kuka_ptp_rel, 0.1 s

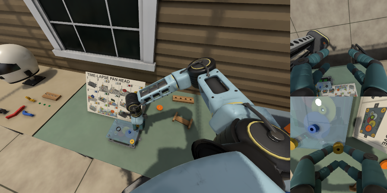R joints 87 40 -116 109 -100 72 -69, 387 -162 88, -8 -10 -99, 77 -63 0, 18, tips 18 -18 131, 19 16 130, -19 6 127, -19 -6 127. L joints 95 120 -68 126 -75 113 44, 236 472 372, 0 0 -100, 82 57 0, 40, tips 19 28 131, 19 -28 131, -19 -28 131, -19 27 131. Torso joints 798. Base. Head -30 48. Camera 120 -38 676, 58 -34 -74, -50 -87 0

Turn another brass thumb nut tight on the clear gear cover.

R: PTP_REL {A1 -0.62, A2 0.41, A3 0.62, A4 -0.14, A5 0.72, A6 -0.75, A7 11.66}
R: GRIP(2.9)
L: GRIP(40.4)
